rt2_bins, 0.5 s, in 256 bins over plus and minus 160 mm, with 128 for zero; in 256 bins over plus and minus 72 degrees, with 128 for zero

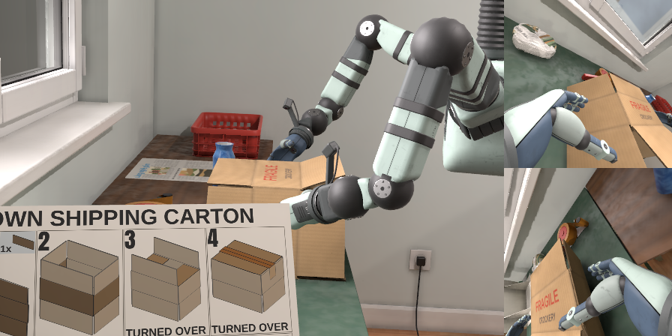R 508 -64 913, -8 100 0, 63 5 -78, 81, tips 13 -11 103, 17 89 104, 3 90 105, -11 90 102. L 384 339 918, 8 -98 -18, -89 -15 42, 81, tips 13 11 103, 18 -89 104, 4 -90 105, -10 -90 103. Base. Camera 172 1653 1274, 22 -95 -22, -97 -23 4

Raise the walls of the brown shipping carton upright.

0 126 132 96 127 120 133 0 128 128 128 128 128 128 128 128 128 128 128 128 149 130 96 112 153 140 0 128 128 128 128 128 128 128 128 128 128 128 128 128 128 128
